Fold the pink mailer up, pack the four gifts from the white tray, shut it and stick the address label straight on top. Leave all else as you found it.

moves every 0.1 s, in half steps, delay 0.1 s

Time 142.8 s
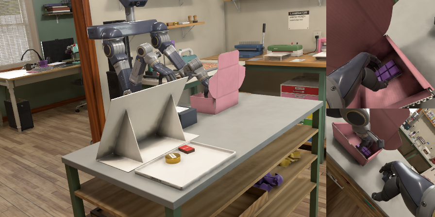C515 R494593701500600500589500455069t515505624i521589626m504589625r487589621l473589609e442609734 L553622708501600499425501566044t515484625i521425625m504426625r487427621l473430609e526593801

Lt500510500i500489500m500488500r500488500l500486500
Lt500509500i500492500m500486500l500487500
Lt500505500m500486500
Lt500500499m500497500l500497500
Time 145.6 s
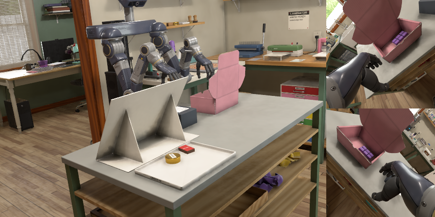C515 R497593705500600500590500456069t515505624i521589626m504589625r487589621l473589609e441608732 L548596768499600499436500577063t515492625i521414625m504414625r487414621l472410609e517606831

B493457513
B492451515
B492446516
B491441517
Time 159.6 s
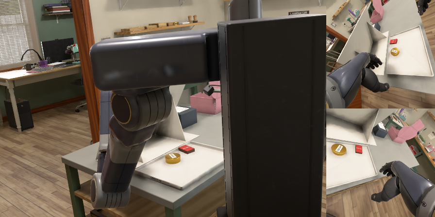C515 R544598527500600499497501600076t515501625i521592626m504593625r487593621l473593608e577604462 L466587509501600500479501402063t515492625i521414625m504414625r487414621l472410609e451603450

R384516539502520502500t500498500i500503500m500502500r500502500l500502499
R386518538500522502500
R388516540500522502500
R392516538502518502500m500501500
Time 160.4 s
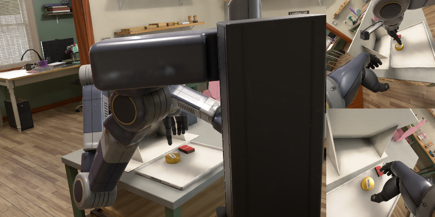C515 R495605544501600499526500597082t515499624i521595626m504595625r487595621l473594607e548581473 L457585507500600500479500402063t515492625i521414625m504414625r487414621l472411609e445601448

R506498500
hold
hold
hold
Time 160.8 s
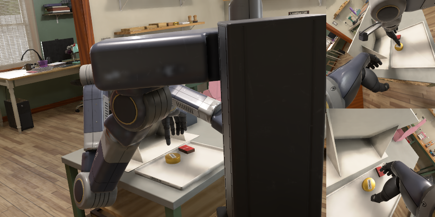C515 R495605544500600500526500596082t515499624i521595626m504595625r487595621l473594607e548581473 L458585507500600500479500402063t515492625i521414625m504414625r487414621l472411609e445601448

R504498500
hold
hold
hold
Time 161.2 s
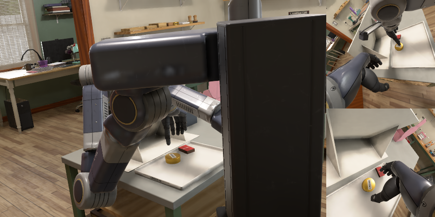C515 R495605544500600500526500597082t515499624i521595626m504595625r487595621l473594607e548581474 L457585507500600500479500402063t515492625i521414625m504414625r487414621l472411609e445601448

R500534498
R496566498
R494570500
R494560504502500500500
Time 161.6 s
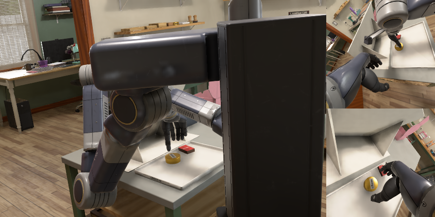C515 R495614544500600499526501597082t515499624i521595626m504595625r487595621l473594607e549583472 L457585507500600500479500402063t515492625i521414625m504414625r487414621l472411609e445601448

R496550504
R498540502
R500522500
R502506498
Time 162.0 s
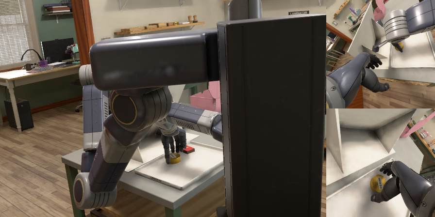C515 R493624546500600500526500596082t515499624i521595626m504595625r487595621l473594607e549584471 L457585507500600500479500402063t515492625i521414625m504414625r487414621l472411609e445601448

hold
Rt500504500i500497500m500496500r500495500l499495502
R502498498t500511500i500489500m500488500r500488500l499487502
Rt500511500m500488500r500488500
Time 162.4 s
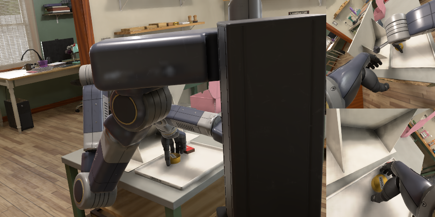C515 R493625546500600500526500597078t515501625i521593626m504593625r487593621l473591609e549584471 L457585507500600500479500402063t515492625i521414625m504414625r487414621l472410609e445601448

Rt500511500i500490500m500488500r500488500l500489500
Rt500510500i500489500m500488500r500488500l500498499
Rt500510500i500489500m500493500r500495500l500496500
Rt500501500i499500500m501500500r500498500l500499500
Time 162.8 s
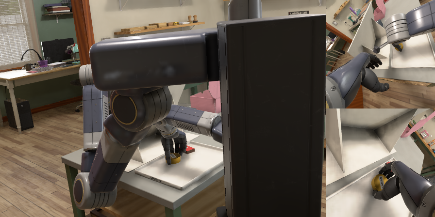C515 R493625546500600500526500597054t515512625i521581626m504580625r487579622l472579609e549584471 L457585507500600500479500402063t515492625i521414625m504414625r487414621l472411609e445601448

Rt500508499i499501499m500499499
Rt501515498i499498499m500497499l500501500
Rt501516498i500493499m500495499
Rt501517498i500489499m501490499r500498500l500499500
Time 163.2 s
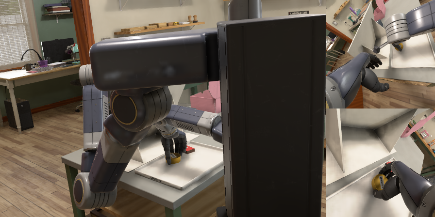C515 R493625545500600500526500597051t515514624i521580625m504581625r487577622l472578609e549584471 L457585507500600500479500402063t515492625i521414625m504414625r487414621l472411609e445601448

R502496498t500516498r500496500l500497500
R502492500
R502484498t500517497m500491498l500498500
R502474498
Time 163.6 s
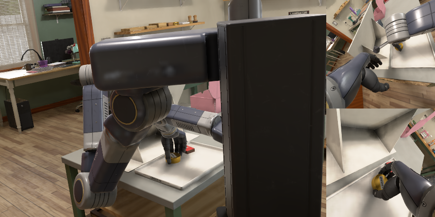C515 R493625546500600500526500597050t515514625i521578625m504580626r487574622l473576609e549584471 L457585507500600500479500402063t515492625i521414625m504414625r487414621l472410609e445601448

R502462500
R504454500
R504468498
R502488498
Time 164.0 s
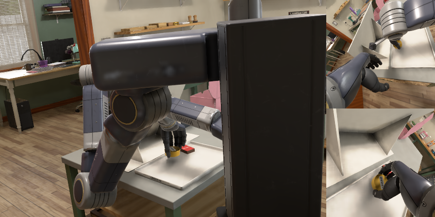C515 R493617546500600500526500597050t515514624i521578625m504580626r487574622l473575609e548583472 L457585507500600500479500402063t515492625i521414625m504414625r487414621l472411609e445601448

Rt500518497i500492499r501498500
hold
R510496497
R556490495 L504496500502502500500
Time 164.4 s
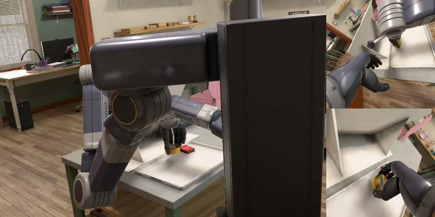C515 R493616546500600500526500596050t515514624i522578625m504580626r487573622l473575609e548582472 L457585507500600500479500402063t515492625i521414625m504414625r487414621l472411609e445601448

R606486492500498500500 L508494508502504500500t500501500l500501500e486492501
R629484481500492500500 L536504536502514502500t500500499e472482502
R630480469498486500500 L564520567502524504500t500500499e473476512
R626474457498482500500 L577528582502528504500t500499500l500500499e492478531
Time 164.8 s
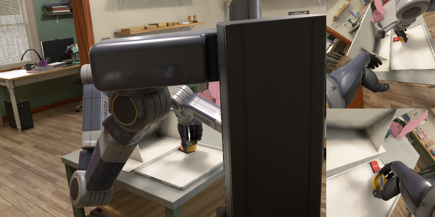C515 R512613544500600501524499597050t515514624i522578625m504580626r488573622l473575609e561594470 L461585511500600501474501403064t515492624i521414625m504414625r487414621l473414610e442599448

R623466449500478498500 L581530586504530504500i500501500m500501500r500501500e511482547
R621464447500474498500 L583532585504532506500l500499499e517486553
R621464449498474500500 L583532583504532504500l500499499e521484555
R621464447498474500500 L583532583506532504500e525480557
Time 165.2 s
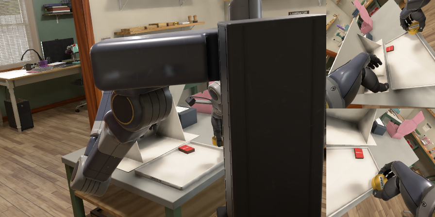C515 R540607534500600501507499600050t515514624i522578625m504580626r488573622l473575609e576605460 L478592530497600502453500412062t515492624i521415625m504414625r487414621l474417611e442594457

R621464445498474498500 L585532583506530504500l499495499e529474558
R623462445498474498500 L585532579506530504500
R619460447500474500500 L580532578506532504500
R576474466500482500500 L579532580506532504500l499496499
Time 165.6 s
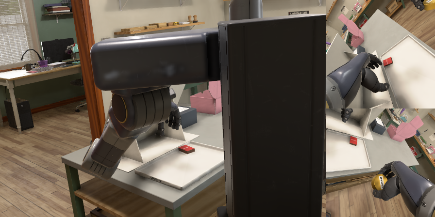C515 R566599523500600500488500599050t515514624i522578625m504580626r488573622l473575609e586609454 L496599549495600506433501426062t515492624i521415625m504415625r487414621l473415610e448588470

R527490486 L575528578506530504500l499497499
L547518551504518502500l499497499
L515506517502506500500
Rt499518497m501491498r500497499 L502498500
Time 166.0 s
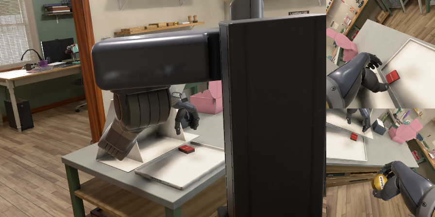C515 R577595518500600500480500598050t515514624i522578625m504580626r488573622l473575609e589609454 L510606565493599509420500440062t515492624i521415625m504415625r487414621l473412610e458581482

hold
L500498496502500500500
hold
hold
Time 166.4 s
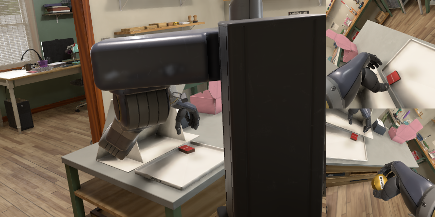C515 R576595518500600500480500598050t515514624i522578625m504579626r487573621l473575609e589609454 L510605565494599510419501441062t515492624i521415625m504415625r487414621l473412610e458581482

R500500500
hold
L502498498
hold
hold
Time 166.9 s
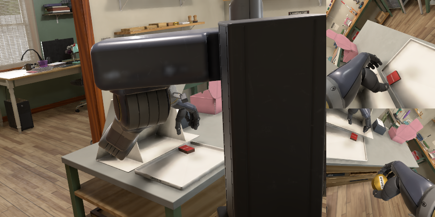C515 R576595519500600500480500598050t515514624i522578625m504579626r487573621l473575609e589609454 L510606565494599510419501441062t515492624i521415625m504415625r487414621l473412610e458581482

L498532496500502500500
L496566494500504500500
L498572494
L500560496500502500500
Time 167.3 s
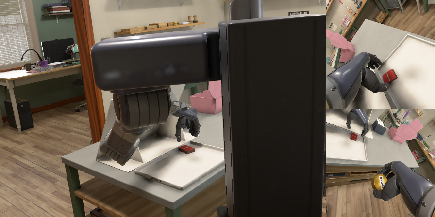C515 R576596519500600500480500598050t515514624i522578625m504579626r487573621l473575609e589609454 L510615564494599510418500442062t515492624i521415625m504415625r487414621l473412610e459584480

L500550496500502502500
L500536498
L498518498
hold
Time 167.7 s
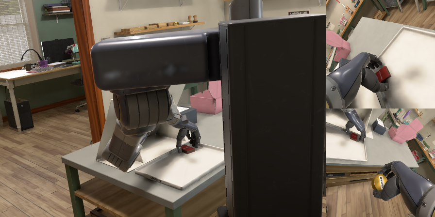C515 R576596519500600500480500598050t515514624i522578625m504579626r487573621l473575609e589609454 L510625564493599510418500443062t515492624i521415625m504415625r487414621l473412610e460588477

L500500498
Lt500496500i500504500m500504500r500504500l500501500
Lt500488500i500512500m500512500r500512500l500509500
Lm500512500r500512500
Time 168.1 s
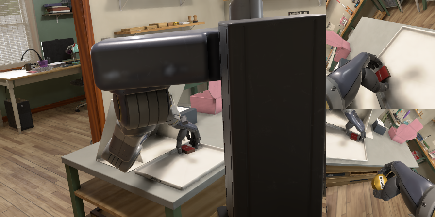C515 R576595519500600500480500598050t515514624i522578625m504579626r487573621l473575609e589609454 L510625564493599510418500443059t515490624i521416625m504417625r487417621l473414610e460588477

Lt500489500i500512500m500512500r500512500
Lt500490500i500512500m500512500r500512500l499506499
Lt500490500i500512500m500508500r500510500l500509499
Lt500498499i500501499m500501499r500503500l500509500
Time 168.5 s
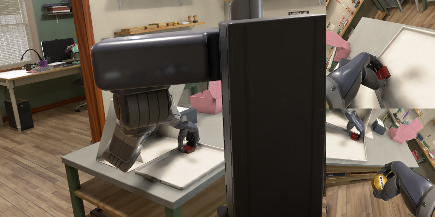C515 R576596519500600500480500598050t515514624i522578625m504579626r487573621l473575609e589609454 L510625564493599510418500443035t515479625i521429626m504430626r487432622l472424609e460588477

Lt501490497i500502498m500500498
Lt501483495i500504498m500502498r500498500
Lt501483496i499506499r501501500
Lt500483496i499509498m501506498r501502499l500502500
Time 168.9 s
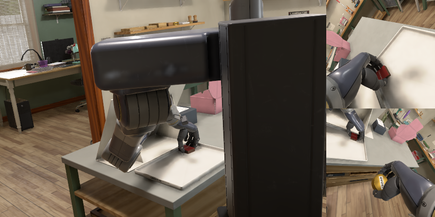C515 R576596519500600500480500598050t515514624i522578625m504579626r487573621l473575609e589609454 L510625564493599510418500443034t516477624i521428625m504429625r487432622l473431610e460588477

L500498498i499510498m501507498
L500496498t500485497i500510498
L500488498e492490506
L500476498
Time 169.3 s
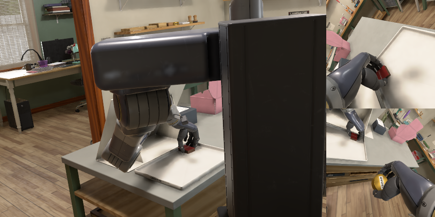C515 R576596519500600500480500598050t515514624i522578625m504579626r487573621l473575609e589609454 L510625564493599510418500443033t516478624i521429625m504430625r488433621l473433610e460588477

L498460498
L498452498
L500468498
L500488498t499483496r500501500
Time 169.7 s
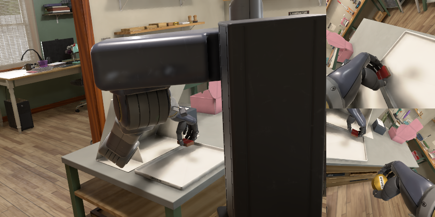C515 R576595519500600500480500598050t515514624i522578625m504579626r487573621l473575609e589609454 L509617564493599510418500443033t516478624i521429625m504430625r488433621l473433610e458586479

hold
Lt500483496i500510498m500505499r500501500l500502500
L500492494
R501494490 L495460478500490498500
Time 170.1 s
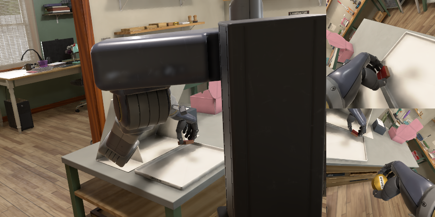C515 R576596519500600500480500598050t515514624i522578625m504579626r487573621l473575609e589609454 L509616564493599510418500443032t514476624i522429625m504431625r488434621l473434610e458585479

R503490482 L488430457498478494500t502484497i499511498
R503490486 L474430425496466494500
R502496494 L464446398496454494500
L461458382494446492500
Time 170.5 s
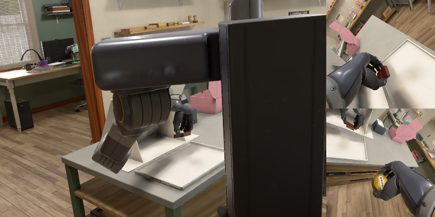C515 R577594516500600500480500598050t515514624i522578625m504579626r487573621l473575609e589609454 L505603552495600507431502428032t514476624i521429626m504431625r488435621l473435610e454588475

L459464374492442492500t503484496e486544435
L459468370492440492500e495538440
L463472378494444494500e503532450
L478484425496466496500
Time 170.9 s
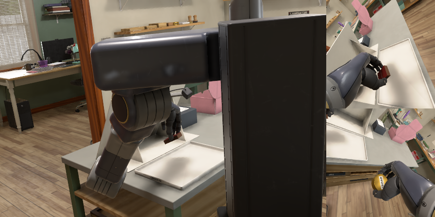C515 R577594517500600500480500598050t515514624i522578625m504579626r487573621l473575609e589609454 L496595524500600502469502405031t515476624i521428626m504431625r488435621l473435610e451598460

hold
L500500498
hold
hold
